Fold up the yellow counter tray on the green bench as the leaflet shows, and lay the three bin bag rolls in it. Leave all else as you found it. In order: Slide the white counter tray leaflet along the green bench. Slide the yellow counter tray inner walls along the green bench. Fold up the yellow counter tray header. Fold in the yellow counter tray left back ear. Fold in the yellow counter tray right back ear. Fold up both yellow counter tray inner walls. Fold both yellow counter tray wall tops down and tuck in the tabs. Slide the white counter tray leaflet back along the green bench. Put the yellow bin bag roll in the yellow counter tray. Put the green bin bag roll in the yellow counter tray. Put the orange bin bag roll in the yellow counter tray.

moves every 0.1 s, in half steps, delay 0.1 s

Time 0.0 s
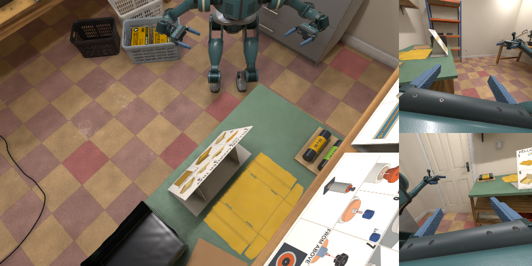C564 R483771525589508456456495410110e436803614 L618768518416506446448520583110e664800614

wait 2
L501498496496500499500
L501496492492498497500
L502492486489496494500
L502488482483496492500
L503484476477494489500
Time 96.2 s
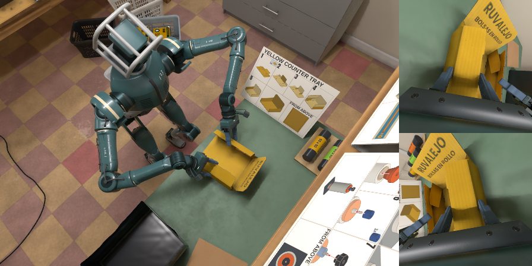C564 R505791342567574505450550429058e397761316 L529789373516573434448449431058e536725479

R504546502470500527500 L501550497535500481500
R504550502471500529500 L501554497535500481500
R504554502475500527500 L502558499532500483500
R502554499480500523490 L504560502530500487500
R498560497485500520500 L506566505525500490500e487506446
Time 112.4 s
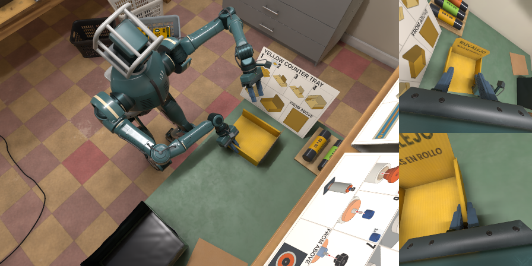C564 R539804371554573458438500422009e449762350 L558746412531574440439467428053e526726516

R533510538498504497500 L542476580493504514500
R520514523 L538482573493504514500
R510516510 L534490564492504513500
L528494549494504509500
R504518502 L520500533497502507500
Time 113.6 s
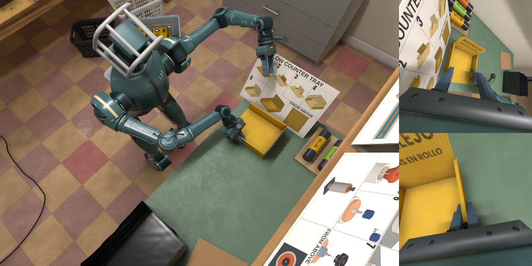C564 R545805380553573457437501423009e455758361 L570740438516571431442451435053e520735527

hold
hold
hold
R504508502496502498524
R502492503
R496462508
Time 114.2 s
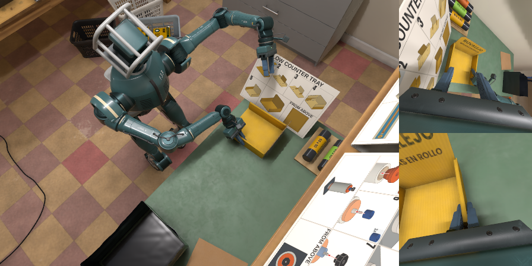C564 R546805380553573457437500423012e455758361 L571740438516571431442451435053e520735527

R486432507
R473410496498496497500
R459410482498490497500
R431436462498486497500
R404466444498484497500
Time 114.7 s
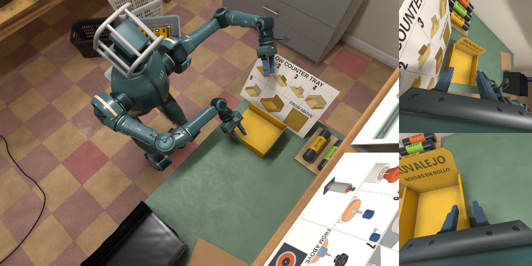C564 R540787380556571457439500421033e453750354 L571740438516571431442450435053e520735527

R376484424498484497500
R359490414498482497500
R356498409498482497500
R359504402498482497500e316502407
R369512400498482497500e303500433
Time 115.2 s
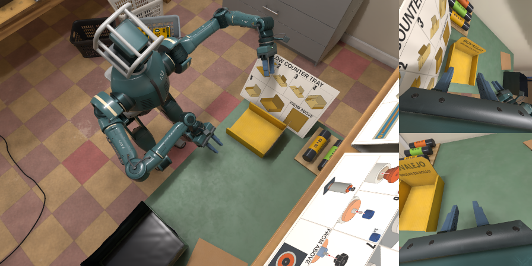C564 R508781360566567466453501412033e422749323 L571740438516571431442450435053e520735527

R375520398499484498500e290504461
R380526402499484498500e288506494
R378528402498484497500e285496525 L500500500
R371532413498484497500e294482556
R360534421499486498500
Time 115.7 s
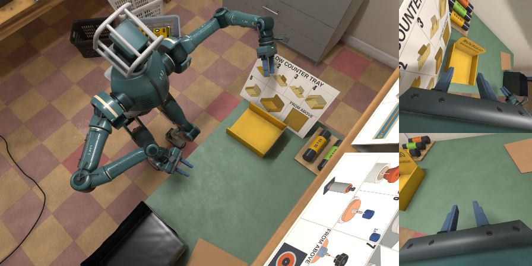C564 R475786334573564475467501406033e367749316 L571740438516571431442450435053e520735527

R360530436499488498500
R365532451499490498500
R375530462499492498500
R392522472499494498500e430446586
R407516481e452448571
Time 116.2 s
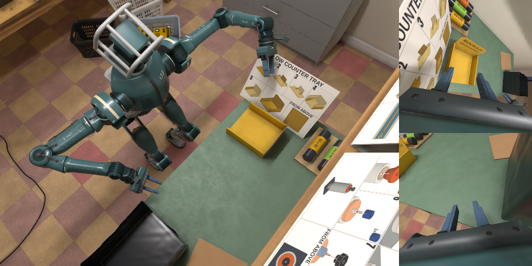C564 R439794319576562482477501403033e326741342 L571740438516571431442450435053e520735527

R416514487e463476566
R409514487500498500500
R400512491
R414508498
R441506502502498499500
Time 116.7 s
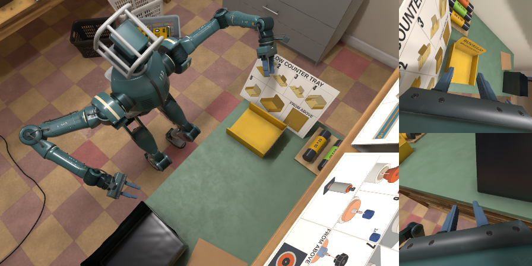C564 R414797314577562482477500403033e313737363 L571740438516571431442450435053e520736527

R468504500
R487502499
hold
hold
R501498502 L500498500
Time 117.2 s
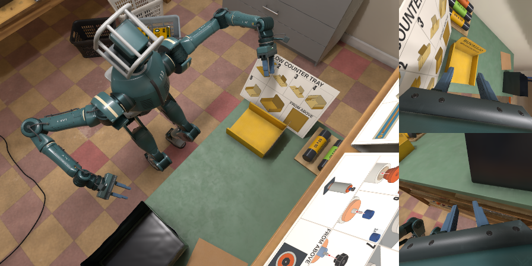C564 R405798314577561483478500402033e310740371 L571740438516571431442450435053e520736527

R501490502e498494501 L500490500e498486504
R500476500e498480501 L500476500e498470501
R499462498e500464500 L500460500e498460501
R500450500e499456503 L500450500e501458497
R500454500e499460503 L500454500e502460499
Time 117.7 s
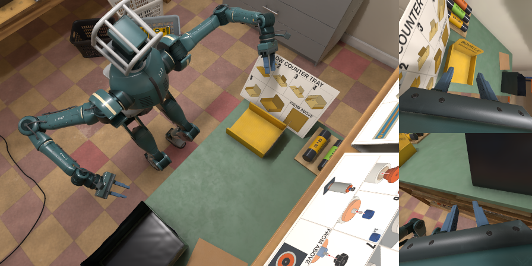C564 R405792314577562483478500402033e310736372 L571734438516571431442450435053e520730527

R500458500e500460500 L500458500e500460500
R500460500e500458500 L500462500e498460501
R500464500e500462500 L500462500e500464500
R500466500e500466500 L500466500e500466500
R500464500e500464500 L500466500e498464501
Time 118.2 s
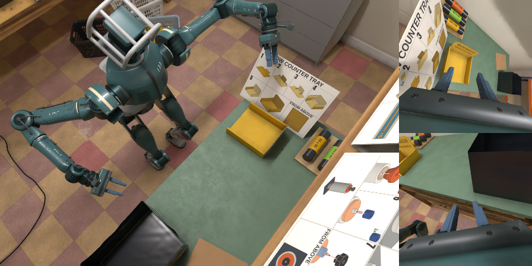C564 R405780314577562483478500402033e310725372 L571723438516571431442450435053e520720527

R500468500e500466500 L500468500e499466503
R500480500e501472497 L500480500e498472504
Re499484498 L500494500
hold
hold
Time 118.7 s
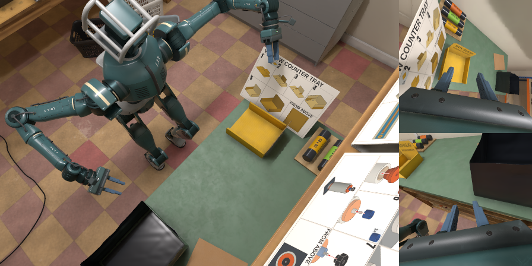C564 R405775314577562483478500402033e310718371 L571717438516571431442450435053e520712527

hold
hold
B503501495
B510503481
B520506463
B526508451
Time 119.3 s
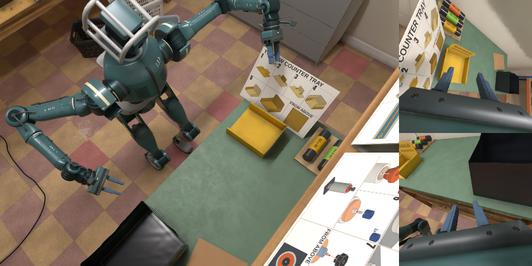C564 R403775314577561481476500403033e310718373 L572717434515571431441450437053e523712524

B527508450
B523507458
B513504475
hold
hold
